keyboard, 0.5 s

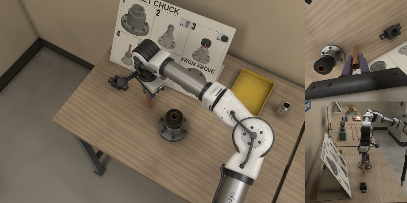R -19 931 516, 1 100 -1, -62 1 78, 19. Base. Camera 1040, 0 89 46, 100 1 0

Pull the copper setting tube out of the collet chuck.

> a1 f13 z40
